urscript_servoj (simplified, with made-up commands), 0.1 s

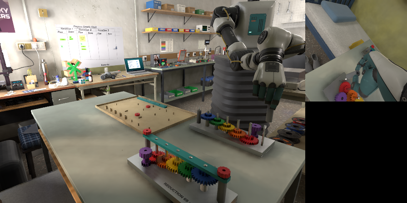R joints 44 -8 66 -23 -76 27, 659 -200 969, -1 -1 -100, 91 -41 0, 5, tips 16 32 107, 18 59 108, 6 45 63, -10 43 57, -22 42 51. Torso joints 405. Base. Camera 1185 -523 1160, -95 -5 -30, -4 100 -3
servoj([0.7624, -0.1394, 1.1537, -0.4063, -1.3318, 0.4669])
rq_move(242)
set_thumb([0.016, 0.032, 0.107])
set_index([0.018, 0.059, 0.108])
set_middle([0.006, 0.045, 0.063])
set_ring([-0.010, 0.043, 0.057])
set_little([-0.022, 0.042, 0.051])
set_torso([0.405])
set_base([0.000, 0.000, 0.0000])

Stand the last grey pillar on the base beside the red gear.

servoj([0.7679, -0.1390, 1.1379, -0.4055, -1.3246, 0.4715])
rq_move(255)
set_thumb([0.016, 0.034, 0.105])
set_index([0.019, 0.054, 0.106])
set_ring([-0.010, 0.043, 0.056])
set_little([-0.021, 0.042, 0.051])
set_base([-0.001, -0.001, -0.0011])
